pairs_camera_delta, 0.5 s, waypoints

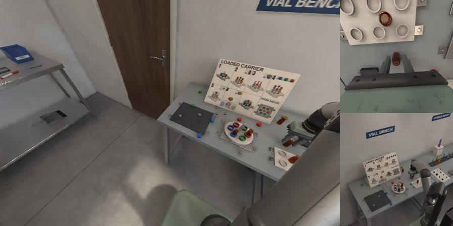R 614 151 582, 0 69 73, -86 -36 35, 32. Base. Camera 557, 0 -69 -72

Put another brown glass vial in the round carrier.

position x=-4 y=-11 z=-12 rotation rx=-0.2 ry=+0.0 rz=+0.1 grip=-18 | base forward=+0 left=+0 turn_left=+0.0
